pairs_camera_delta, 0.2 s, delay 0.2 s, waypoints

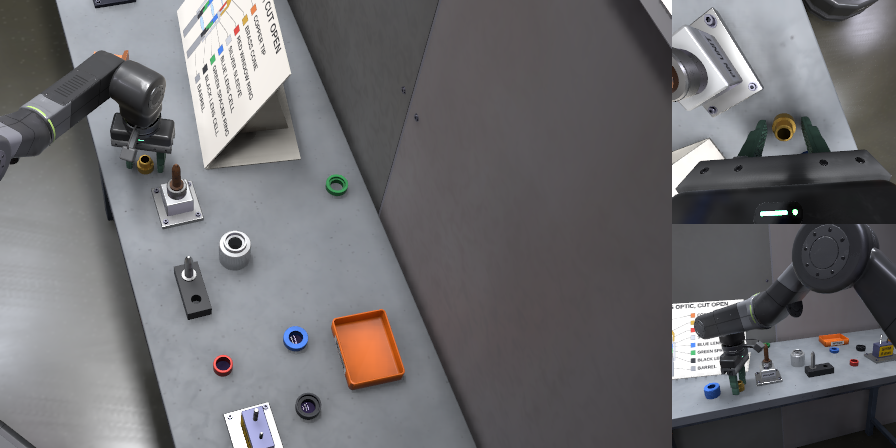R -368 -117 1891, -12 53 84, -99 -13 -6, 48. Camera 1582, 12 -53 -84

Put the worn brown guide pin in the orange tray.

position x=+3 y=-13 z=-21 rotation rx=+0.1 ry=+0.0 rz=+0.0
